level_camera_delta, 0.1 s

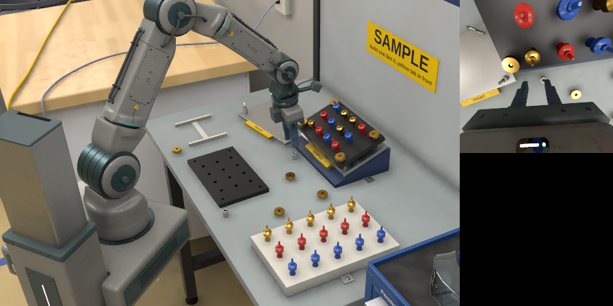R 103 926 1450, 10 99 4, 33 1 -95, 33. Base. Camera 1782, -4 55 83, 100 7 0

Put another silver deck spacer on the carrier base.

R506511487500499499500 B500500500
